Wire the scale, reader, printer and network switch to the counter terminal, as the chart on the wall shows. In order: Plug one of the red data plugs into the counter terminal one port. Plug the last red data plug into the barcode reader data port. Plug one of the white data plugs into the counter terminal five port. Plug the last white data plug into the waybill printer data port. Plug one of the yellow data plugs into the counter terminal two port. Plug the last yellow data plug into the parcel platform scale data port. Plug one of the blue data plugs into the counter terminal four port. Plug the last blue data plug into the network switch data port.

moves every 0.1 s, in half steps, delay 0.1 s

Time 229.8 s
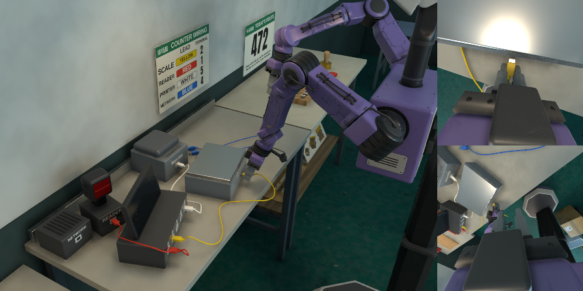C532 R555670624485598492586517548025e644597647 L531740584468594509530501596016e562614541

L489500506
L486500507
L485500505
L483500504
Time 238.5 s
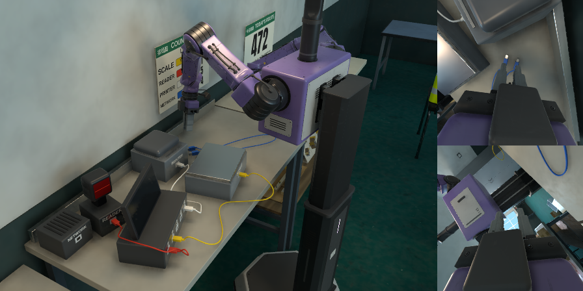C532 R559704692522526406534588532033e615646724 L471721642493597478456517588018e487609594

hold
hold
hold
hold
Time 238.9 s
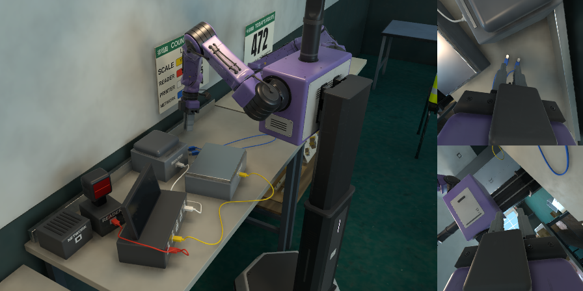C532 R559704692522526406534588533033e616646724 L471721642493597478456516588018e488609594

hold
hold
hold
hold
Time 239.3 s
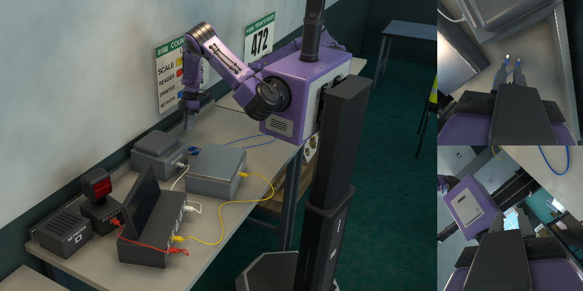C532 R559704692522526406534588533033e616646724 L471720642492597478456516588018e488609594

hold
hold
L501512494
L503530488
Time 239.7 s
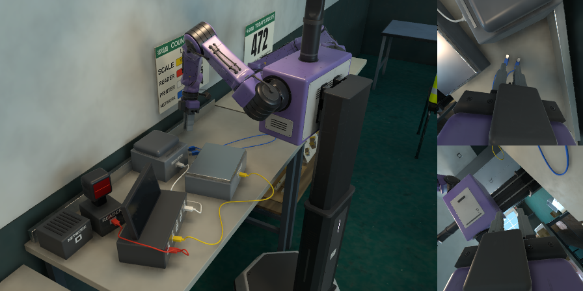C532 R559704692522526406534588533033e616646724 L471721642493597478456516588018e488609594

L502554480
L503570478500502500500
L503570478
L502560482
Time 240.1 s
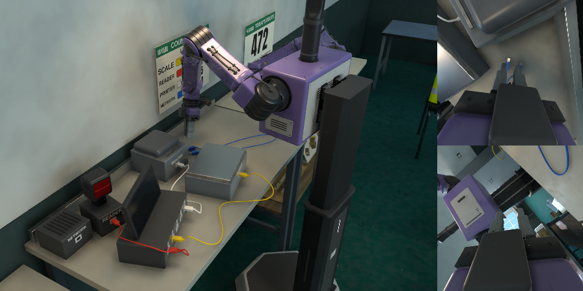C532 R559704692522526406534588533033e616646724 L471729639493597478456517588018e486612595

L503538488
hold
hold
hold
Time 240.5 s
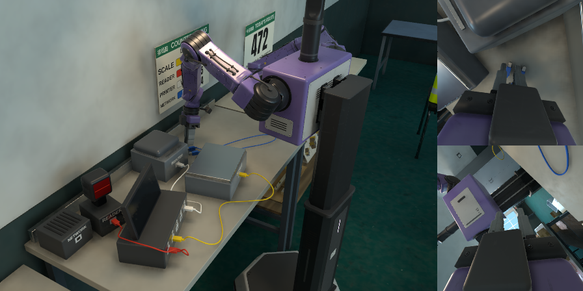C532 R559704692522526406534588533033e616646724 L472735637492597478457517589018e484616597

hold
hold
hold
L500502500
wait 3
L499514496e502506509
L497530493500502500500
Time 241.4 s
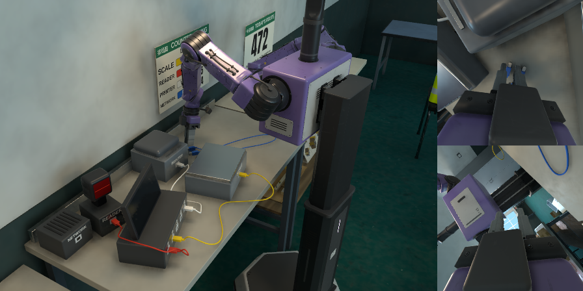C532 R559704692522526406534588533033e616646724 L472736637492597478457517589018e484617597

L496544489
L494550489
L494550490500502500500
L494546490500504500500
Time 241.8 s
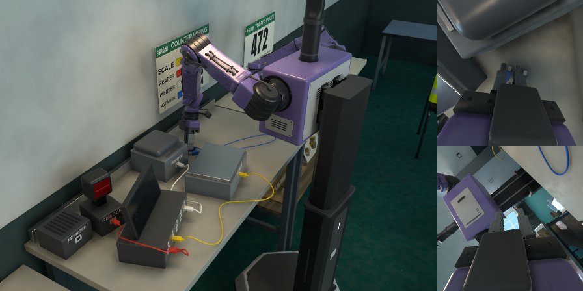C532 R559704692522526406534588533033e616646724 L471741636492597478457517589018e484620599

L497532495
hold
hold
hold
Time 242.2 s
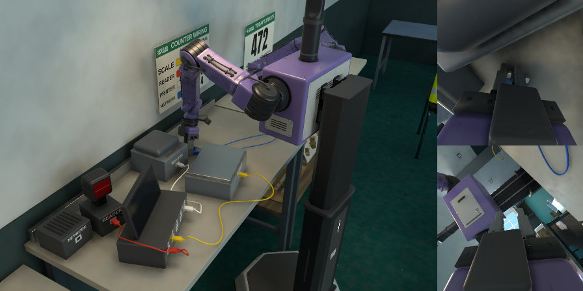C532 R559704692522526406534588533033e616646724 L471747635492597478459517590018e483625600

hold
L500500498500500500482
hold
hold
hold
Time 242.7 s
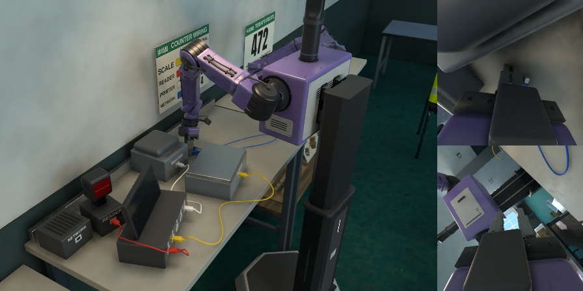C532 R559704692522526406534588533033e616646724 L471747635492597478459517590007e483624600

L500500500
hold
hold
R480502489 L505474505
R459508481 L514450513502498498500
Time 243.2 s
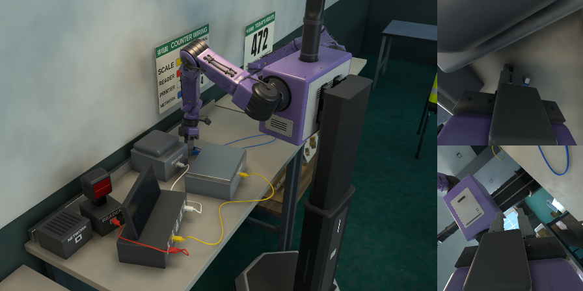C532 R559704692522526406534588533033e616646724 L471747635492597478459517590007e483624600

R431516467 L538432531510496494500e510446482
R415526459 L566430545519494488500e509448477
R402532452 L590438556527492481500e504454472
R396534449 L603444563531492478500e497464469
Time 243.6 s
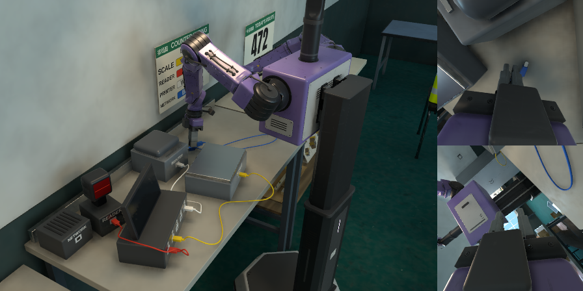C532 R549707687523526406534588533033e607647723 L477737640496599484457513590007e484618598

R393532446 L610450569534490475500e494474470
R391530444 L615454572536490475500
R391530448 L617454572537490473500
R394532452 L616456568536490475500
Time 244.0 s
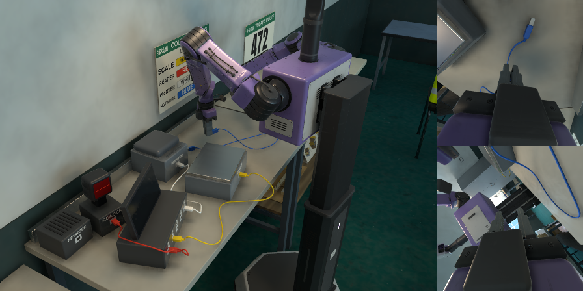C532 R532712679523526406534588533033e591652719 L495729651508600503454502589007e484612593

R408530460 L602462557532492476500
R427524468 L582472544527494481500e501494496
R456516478 L553482528517496487500
hold
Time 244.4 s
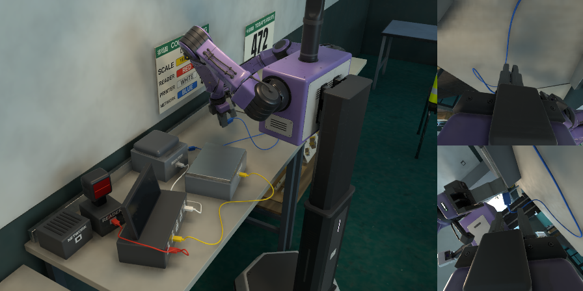C532 R517716672523526406534588533033e576658712 L510723660520596520450493586007e484611591

L511496506
hold
hold
hold
hold
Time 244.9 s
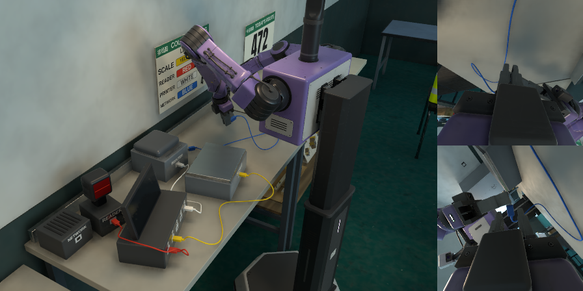C532 R516717671522526406534588533033e574660710 L513722661521595522449491585007e484611592

hold
R502502500
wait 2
R510504484
R520506465
